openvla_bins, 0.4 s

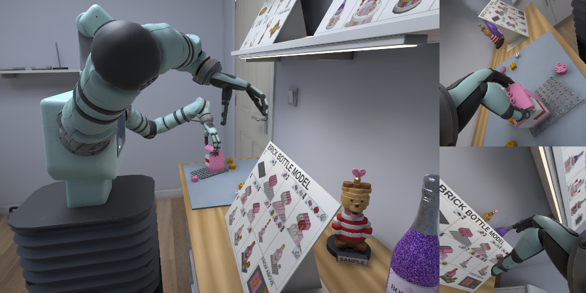R 56 -71 650, 23 97 5, 97 -22 -14, 81, tips 13 -10 103, 18 89 104, 3 89 105. L -40 1 1283, 0 96 28, -61 -22 76, 59, tips 13 -5 104, 18 -77 106, 3 -76 105. Base. Camera 504, -2 -96 -29

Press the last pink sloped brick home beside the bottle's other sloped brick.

128 128 128 128 128 128 255 128 128 128 128 128 128 128 128 128 127 137 131 128 126 129 140 128 124 127 128 131 128 128 130 127 128 128 128
